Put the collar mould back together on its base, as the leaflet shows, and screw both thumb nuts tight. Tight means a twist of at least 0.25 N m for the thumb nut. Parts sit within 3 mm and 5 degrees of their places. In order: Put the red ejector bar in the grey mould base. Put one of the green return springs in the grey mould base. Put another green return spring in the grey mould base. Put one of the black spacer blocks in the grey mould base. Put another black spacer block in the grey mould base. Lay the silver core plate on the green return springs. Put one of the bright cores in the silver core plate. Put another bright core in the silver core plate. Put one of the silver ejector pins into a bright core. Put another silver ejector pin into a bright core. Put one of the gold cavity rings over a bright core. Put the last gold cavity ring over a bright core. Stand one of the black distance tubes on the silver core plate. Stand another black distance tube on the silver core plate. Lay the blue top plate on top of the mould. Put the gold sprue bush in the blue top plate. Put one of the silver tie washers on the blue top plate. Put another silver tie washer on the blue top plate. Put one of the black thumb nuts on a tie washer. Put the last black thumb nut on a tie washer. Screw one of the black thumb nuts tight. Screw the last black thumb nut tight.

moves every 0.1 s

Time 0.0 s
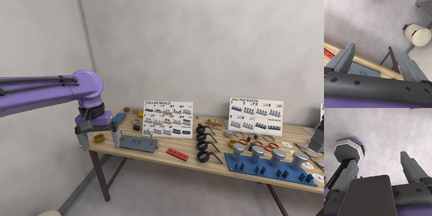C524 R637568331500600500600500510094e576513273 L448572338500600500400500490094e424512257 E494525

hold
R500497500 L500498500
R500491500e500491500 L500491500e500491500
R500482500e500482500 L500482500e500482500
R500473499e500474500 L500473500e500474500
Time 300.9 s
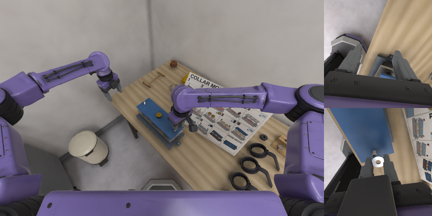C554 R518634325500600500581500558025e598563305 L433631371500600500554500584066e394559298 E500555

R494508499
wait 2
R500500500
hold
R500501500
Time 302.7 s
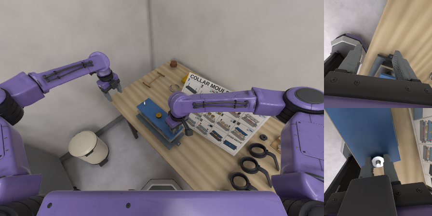C554 R516642325499600500581501558025e596567307 L433631371500600500554500584066e394559298 E500555

R500507500
R500506500
hold
hold
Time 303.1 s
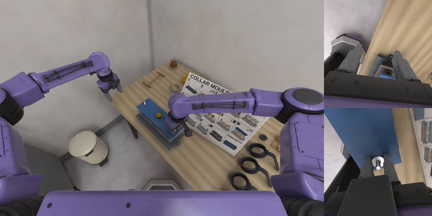C554 R516644325499600500581500558025e596567307 L433631371500600500554500584066e394559298 E500555

hold
hold
R500501499500500500515
hold
R500501500
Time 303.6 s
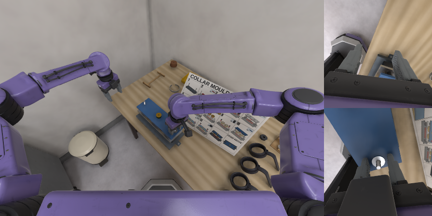C554 R516644325499600500581500558040e596567307 L433631371500600500554500584066e394559298 E500555

Re501505499
R500499500
R500493500
R500484500
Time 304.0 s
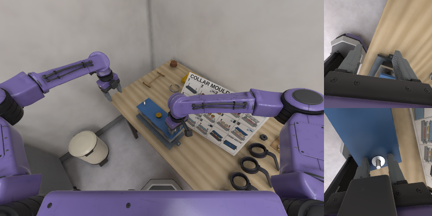C554 R516643324500600500581500558040e596568307 L433631371500600500554500584066e394559298 E500555

R503473500500497500500
R508466500500494500500
R520459501500490500500e521481486
R533456501500488500500e531484478
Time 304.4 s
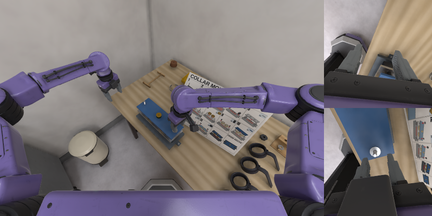C554 R520631325499600500577500564040e599562305 L433631371500600500554500584066e394559298 E500555

R546457502500486500500e541488469
R555461501500485500500e543491463
R560466501499485499500e545495458
R563471501499485499500
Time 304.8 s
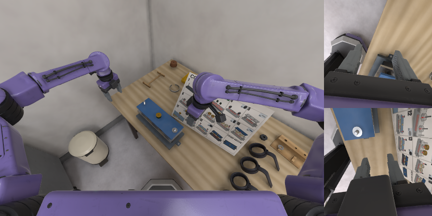C554 R537618325499600501565500576040e613559294 L433631371500600500554500584066e394559298 E500555

R565475501499485499500
R566477500500484499500
R567479499500484499500
R568481499500485499500
